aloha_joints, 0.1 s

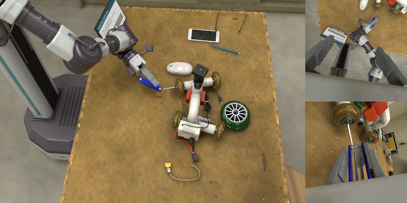R joints 48 15 -93 73 -66 -103 -72, 565 -216 851, 72 -59 -36, 11 -41 91, 36. L joints 146 -15 -140 76 -30 66 -166, 510 -70 1290, 0 0 -100, 0 -100 0, 104. Torso joints 835. Camera 629 -891 1896, -6 50 -86, 100 8 -2
[2.544, -0.260, -2.438, 1.325, -0.520, 1.148, -2.904, 1.00, 0.842, 0.270, -1.620, 1.273, -1.159, -1.792, -1.250, 0.35, 0.835]

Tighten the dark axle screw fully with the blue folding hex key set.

[2.544, -0.260, -2.438, 1.326, -0.520, 1.148, -2.904, 1.00, 0.851, 0.265, -1.628, 1.262, -1.157, -1.781, -1.249, 0.00, 0.835]
